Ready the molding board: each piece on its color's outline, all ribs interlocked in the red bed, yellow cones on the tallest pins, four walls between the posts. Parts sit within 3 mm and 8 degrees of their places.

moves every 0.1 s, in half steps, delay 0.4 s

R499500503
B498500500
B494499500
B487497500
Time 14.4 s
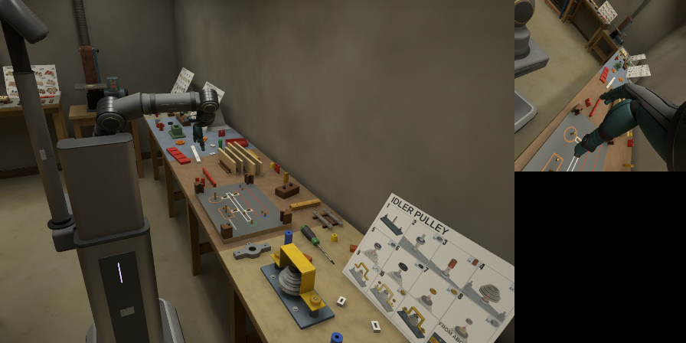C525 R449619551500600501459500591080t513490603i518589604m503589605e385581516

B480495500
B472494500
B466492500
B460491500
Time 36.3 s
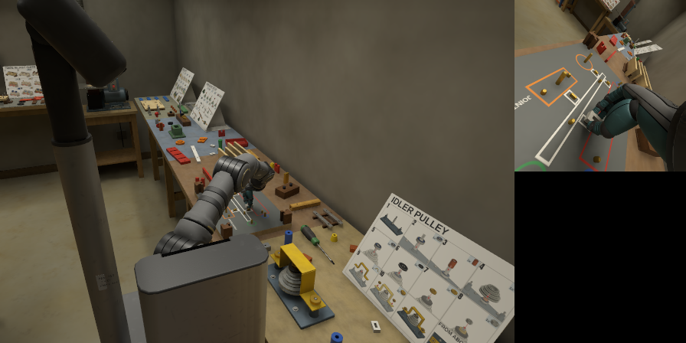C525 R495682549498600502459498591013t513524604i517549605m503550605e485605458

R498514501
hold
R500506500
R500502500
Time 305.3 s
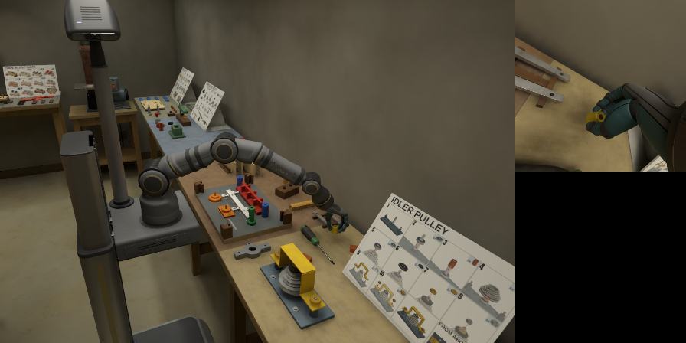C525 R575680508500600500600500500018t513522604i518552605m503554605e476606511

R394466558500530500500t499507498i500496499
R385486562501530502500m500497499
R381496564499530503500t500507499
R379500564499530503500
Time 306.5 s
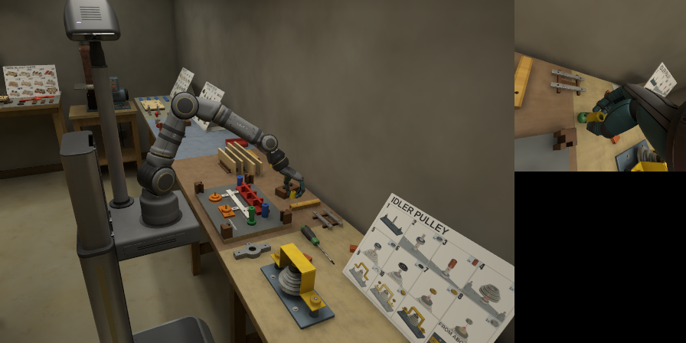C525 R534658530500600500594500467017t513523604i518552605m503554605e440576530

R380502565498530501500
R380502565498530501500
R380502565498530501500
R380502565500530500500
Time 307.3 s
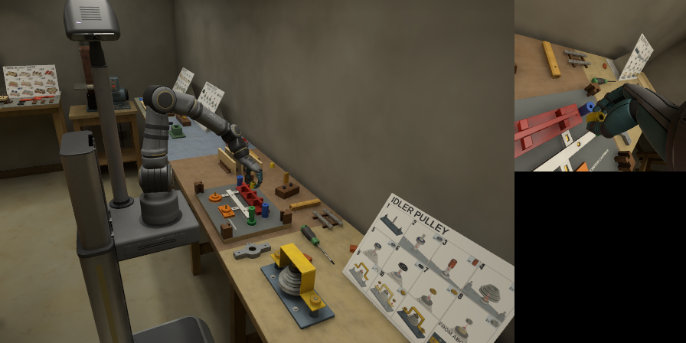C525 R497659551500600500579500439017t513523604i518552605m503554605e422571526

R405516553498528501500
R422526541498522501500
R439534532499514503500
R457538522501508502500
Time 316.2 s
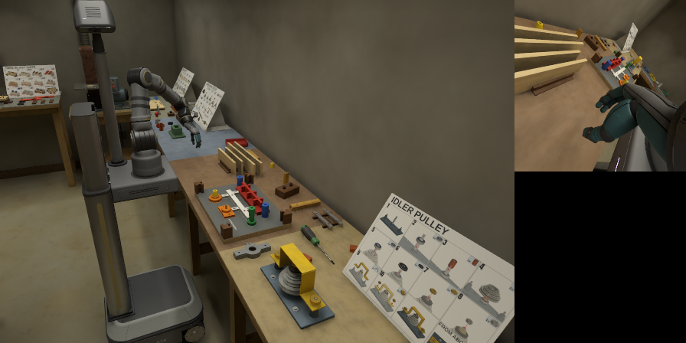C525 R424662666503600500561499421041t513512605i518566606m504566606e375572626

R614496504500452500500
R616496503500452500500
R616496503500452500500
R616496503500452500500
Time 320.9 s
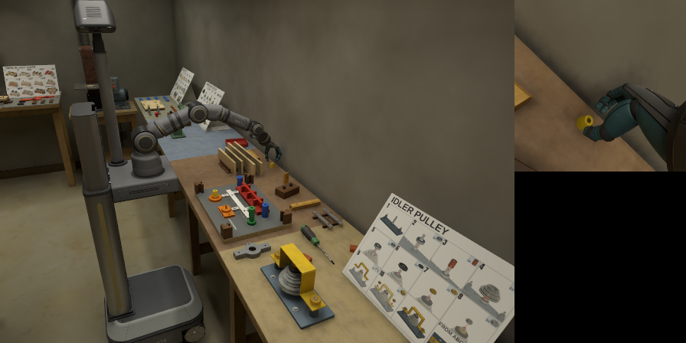C525 R524684672501600499591500541037t513514605i517564606m504564606e434609629

R500524500
hold
R499508498
hold
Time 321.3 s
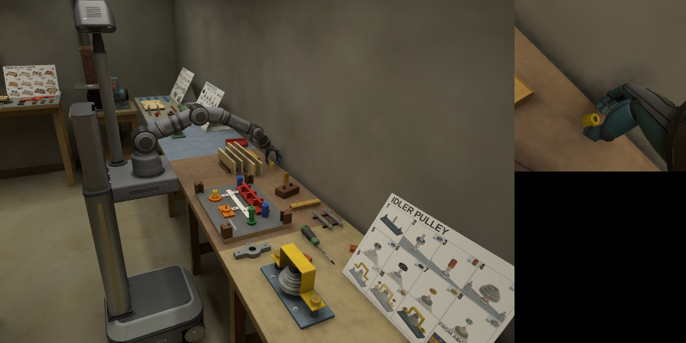C525 R524689672500600499591500541037t513514605i517564606m504564606e435612630

Rt499503500i500496500m500497500
Rt499505500i500493500m500494500
hold
Rt500505500i500493500m500494500
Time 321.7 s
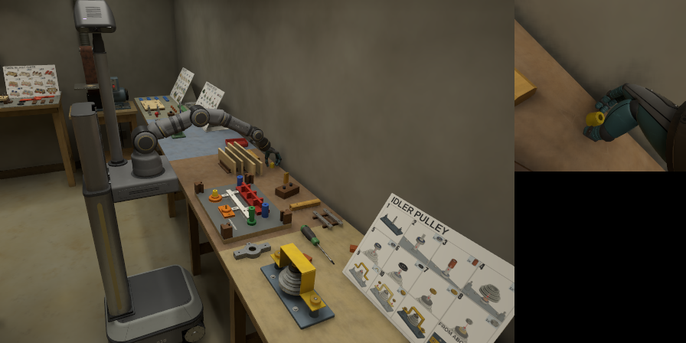C525 R524691672501600499591500541037t513514605i517564606m504564606e435614630

Rt500505500i500493500m500494500
Ri500493500m500494500
Rt500505500i500493500m500494500
Rt500500499i500492500m500494500
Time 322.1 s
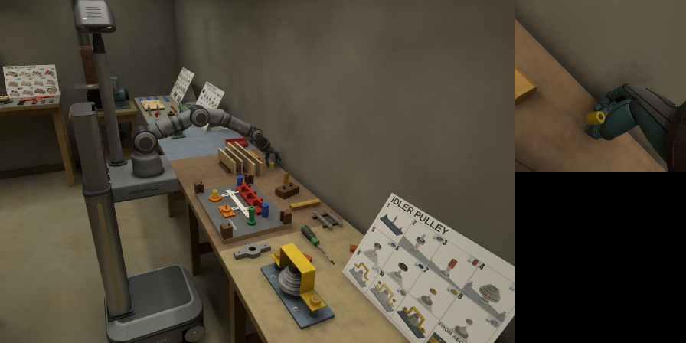C525 R524691672501600499591500541028t512518605i517559606m504559606e435614630

Rt500503499i500496499m500499499
R502500499t501508498i500495497m500498498
Rt501510498
Ri500497498m500498499
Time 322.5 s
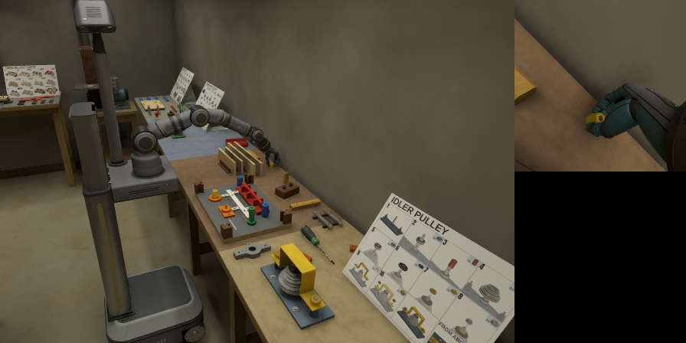C525 R524691672501600499591500541018t513521605i518551606m504553606e435614630

Rt500507499i500498500
hold
hold
Ri499496499m500497499
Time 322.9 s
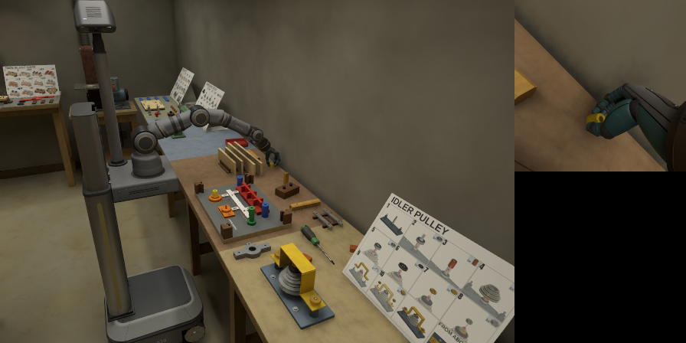C525 R524691672501600499591500541016t513522604i518549605m504553605e435614630

hold
R500498500
R499488498
R499472498
R499448498
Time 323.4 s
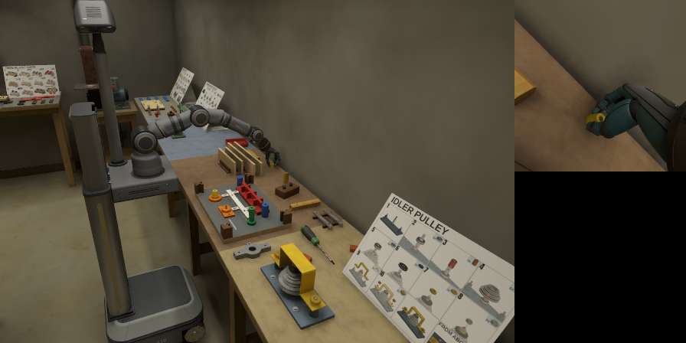C525 R524691672501600499591500541016t513523605i518549606m504553605e435614630

R498428497
R498404497
R495388493
R490376482
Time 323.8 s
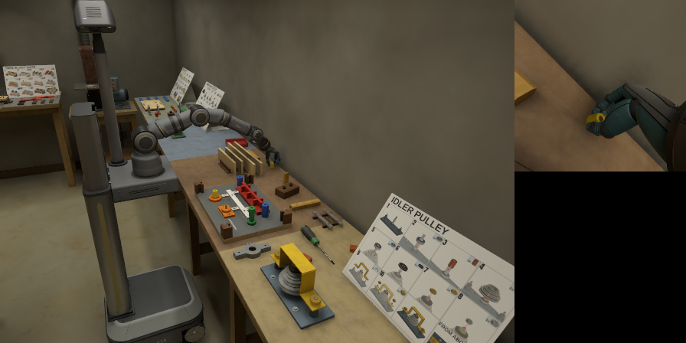C525 R524690672501600499591500541016t512522605i517549606m504553605e435613630

R482378466501504502500
R472402437501512502500
R462434409500522500500t501508498m500496499
R455464388498528501500
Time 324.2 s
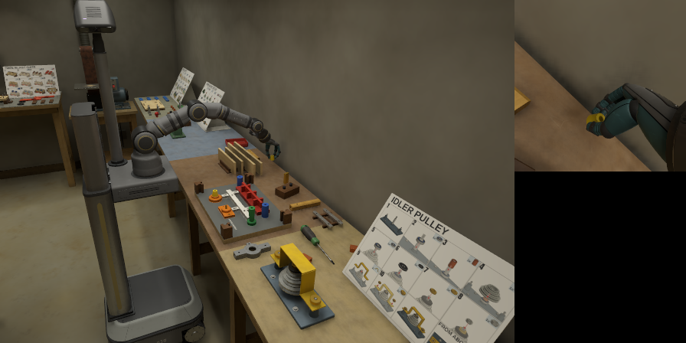C525 R523677671501600499591500541016t512522605i517549606m504553605e432606629

R451484376498532501500
R451494371499532503500i500496498
R450500370501532502500
R450500370500532500500
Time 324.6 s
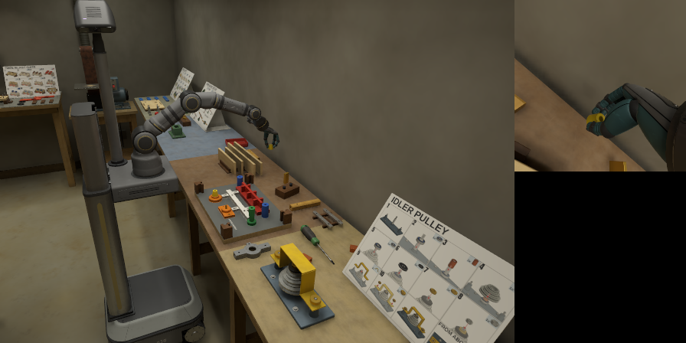C525 R520661664501600500593499536016t512523605i517549606m503553605e426594624

R449500372500532500500
R448500371498532501500
R450500370499532503500
R450500370499532503500
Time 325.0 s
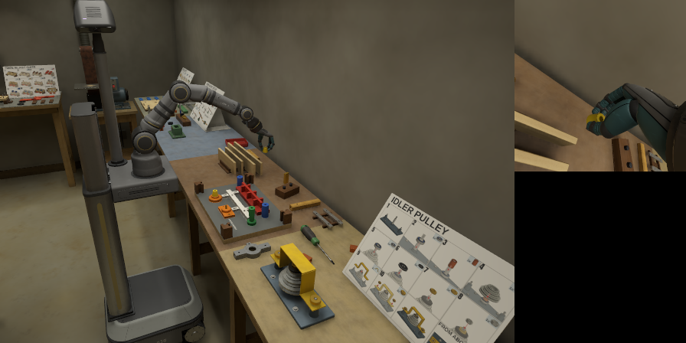C525 R513659647501600500598500522015t513523604i517549605m503553606e417583618

R451502371498532501500
R450502374498530501500
R450502374498530501500
R449502372500530500500
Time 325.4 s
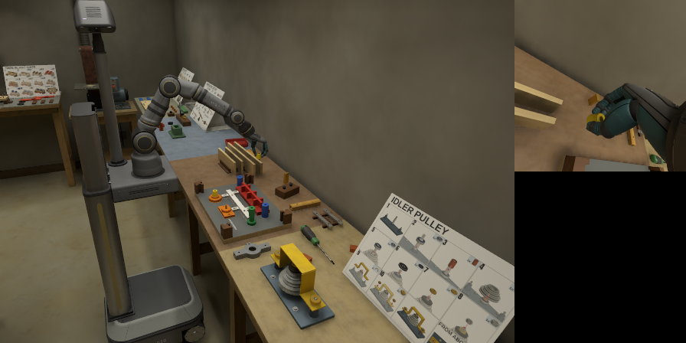C525 R504659625501600500600499503015t513523604i518549605m503553606e409577614

R449502372500532500500
R451502371500532500500
R452502373499532503500
R454502372499530503500
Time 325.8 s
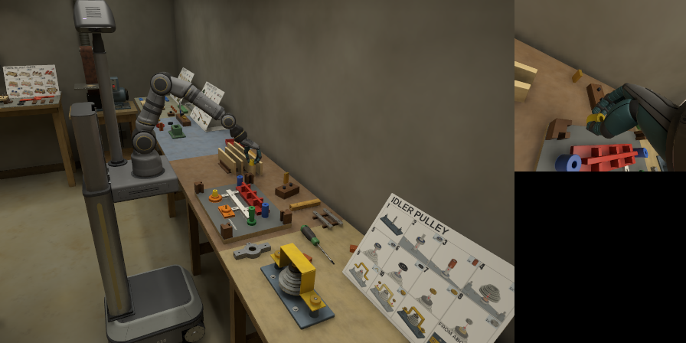C525 R496659605500600499599500486015t513523604i518549605m503553606e403574609

R452500370498530501500
R451500371500532500500
R450502374500532500500
R455506385500530500500
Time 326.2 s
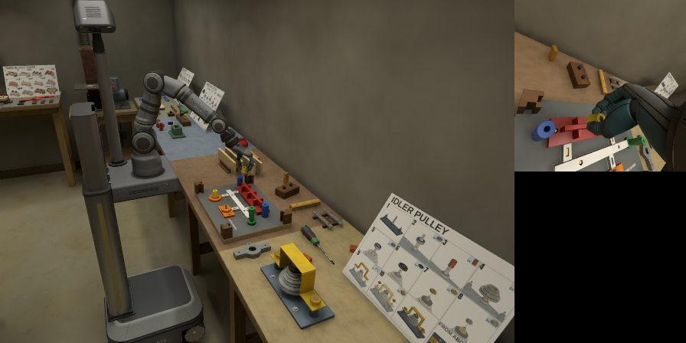C525 R489660585500600500595500470015t513523604i518549605m503553606e398572606

R462514398498526501500t499508498i500497499
R471524418498520501500
R477532438498514501500
R484538455
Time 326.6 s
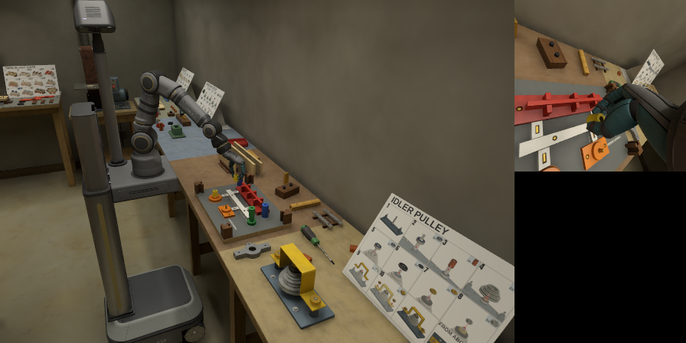C525 R482660568500600500590500456015t513523604i518549605m503553606e396571602

R488544465
R492548474m501495498
R494550480
R494544485
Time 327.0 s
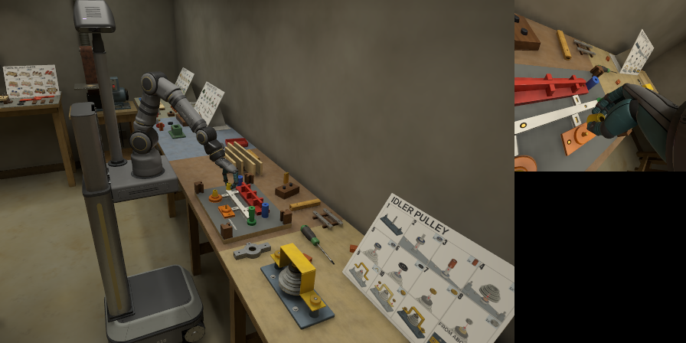C525 R476663551500600500583500444015t512523604i518549605m503553606e398572599

R495538489
R498524494
R499514498
hold
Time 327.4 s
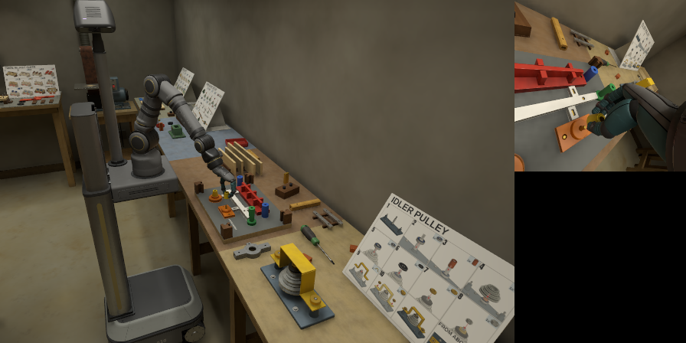C525 R474670547499600499582500443015t512523604i518549605m504553606e402574595

Rt501507499
hold
hold
hold
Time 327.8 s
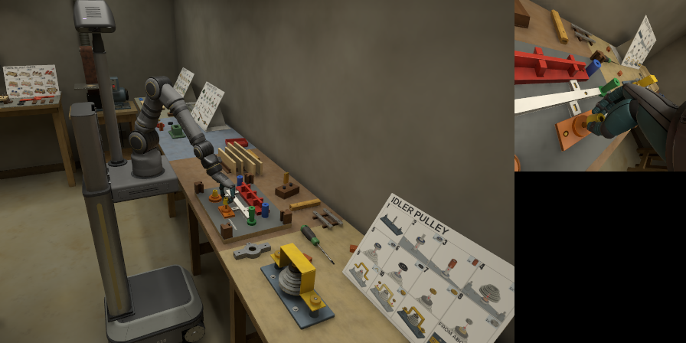C525 R473675545499600499582500443015t512523604i518549605m504553606e404575592

hold
R503500501
hold
hold
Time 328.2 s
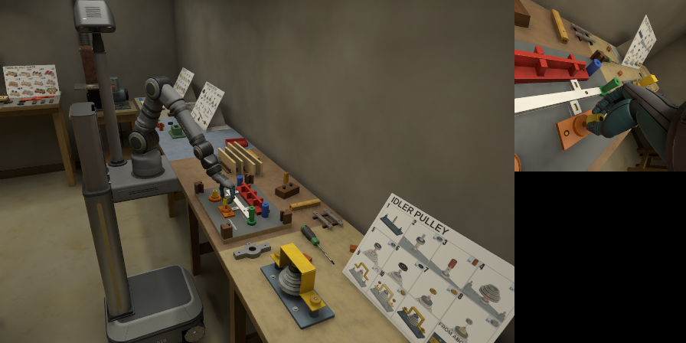C525 R473675545500600499582500443015t512523605i518548605m504553606e404575592

Rt501508498
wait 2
R501502502498500501500
R501506504495500503500
R501508504493500505500
R502510506493500505500
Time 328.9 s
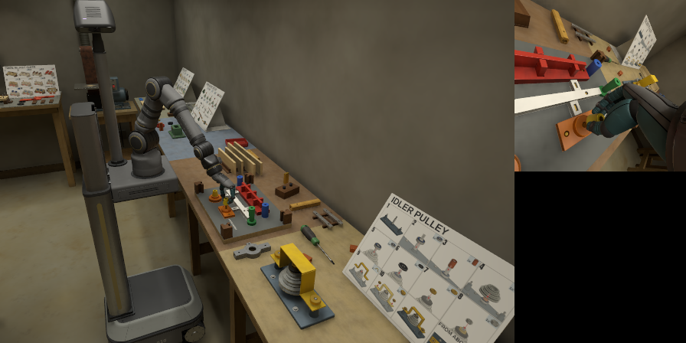C525 R473675545500600499582500443015t513523605i518549605m504553606e404575592

R502512503
R501516502
R501518502
R500518500
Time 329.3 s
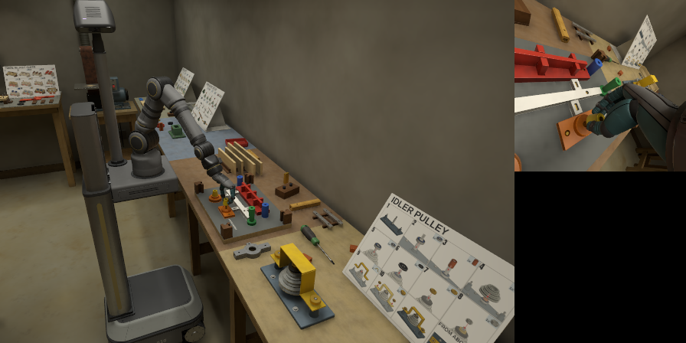C525 R473676546498600498582500443015t513523605i518549605m504553606e405576594

R501518502
R500516500
hold
hold
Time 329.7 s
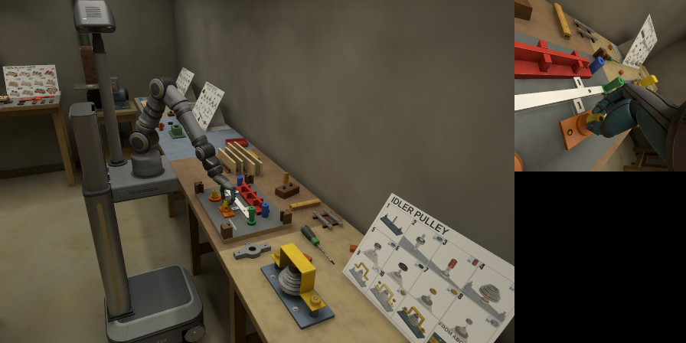C525 R473678546497600496582500443015t513523605i518549605m504553606e407577595

hold
hold
hold
R503500501t500506499i500498500m500496499
